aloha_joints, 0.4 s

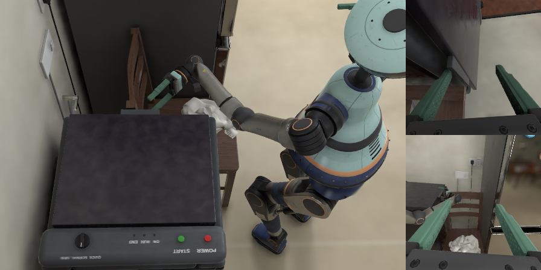R joints 40 55 45 143 -70 90 29, 283 -230 1261, 74 66 -14, 66 -75 -5, 80. L joints 50 -3 -6 53 -83 -101 -12, 560 407 981, -4 99 -12, 0 12 99, 80. Torso joints 315. Camera -126 1014 2263, 31 -42 -85, -73 -68 7
[0.868, -0.052, -0.110, 0.916, -1.440, -1.755, -0.201, 1.00, 0.704, 0.964, 0.787, 2.497, -1.220, 1.571, 0.505, 1.00, 0.315]

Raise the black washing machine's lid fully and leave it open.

[0.875, -0.014, -0.116, 1.196, -1.429, -1.733, -0.495, 0.99, 0.705, 0.965, 0.792, 2.500, -1.217, 1.573, 0.507, 1.00, 0.316]
